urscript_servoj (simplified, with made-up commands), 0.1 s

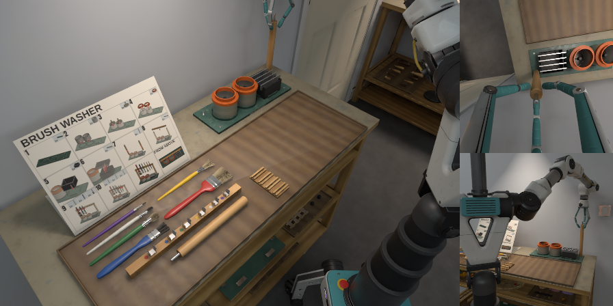R joints -32 137 -55 61 8 67 104, 382 -780 255, 0 0 -100, 99 13 0, 30, tips 0 -21 199, 18 11 199, -19 11 200. Torso joints 383. Base. Camera 532 498 851, 0 -70 -72, -100 -2 2
servoj([-0.5662, 2.3928, -0.9633, 1.0642, 0.1410, 1.1703, 1.8227])
rq_move(212)
set_thumb([0.000, -0.021, 0.199])
set_index([0.018, 0.011, 0.199])
set_middle([-0.019, 0.011, 0.200])
set_torso([0.383])
set_base([0.000, 0.000, 0.0000])

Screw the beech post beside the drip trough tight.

servoj([-0.5260, 2.3536, -0.9057, 1.0341, 0.0340, 1.1814, 1.5136])
set_base([0.000, 0.000, -0.0004])
